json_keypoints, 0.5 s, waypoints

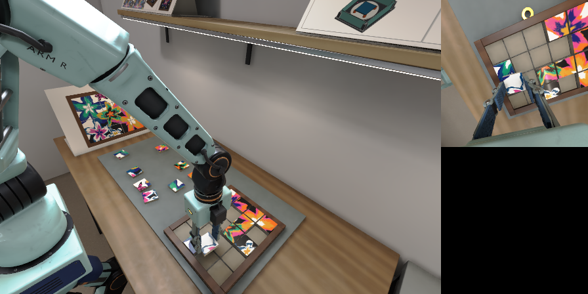R 349 -211 71, 1 1 -100, 100 -9 1, 48. Base. Camera 127 -456 598, 59 58 -56, 73 -69 6
{"arm": {"points": [347.9, -212.0, 190.8, 315.5, -208.1, 70.5, 382.8, -214.5, 71.2]}, "base": [0.0, 0.0, 0.000]}

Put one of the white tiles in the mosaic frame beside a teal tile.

{"arm": {"points": [336.3, -228.5, 182.1, 306.5, -228.6, 62.1, 366.3, -228.2, 62.2]}}
